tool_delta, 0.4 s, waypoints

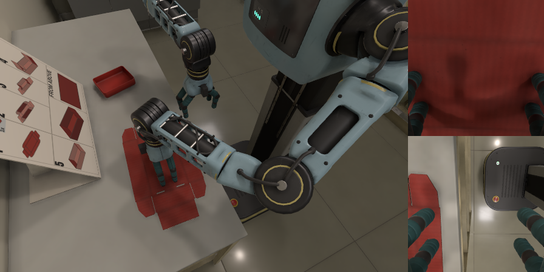R -5 556 490, 0 100 0, 90 0 43, 83, tips 19 -50 131, 19 50 131, -19 50 131, -19 -49 131. L -111 619 314, -2 100 0, 39 0 -92, 111, tips 18 64 131, 19 -63 131, -19 -62 132, -19 63 131. Base. Camera 633, 2 83 56, 100 -3 0

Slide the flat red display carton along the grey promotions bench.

R500500501500499500501t500500500i500501500m500501500r500500500 L598500504499501495498t501501501i500501501m500499500r500499501 B500500500
